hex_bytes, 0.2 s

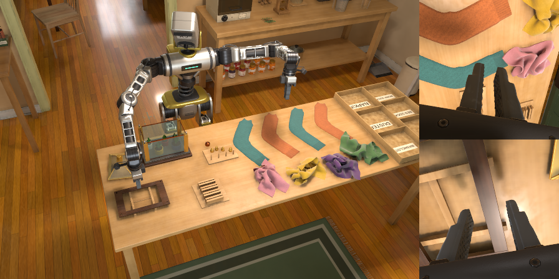R -323 1392 1121, 0 100 0, -34 -1 94, 40. L 444 1132 1517, 1 96 -29, 8 -29 -95, 14. Base. Camera 1449, 2 69 72, 100 -3 0

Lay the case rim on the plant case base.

8007FC809800800800A2C800800800800800800E04800800800
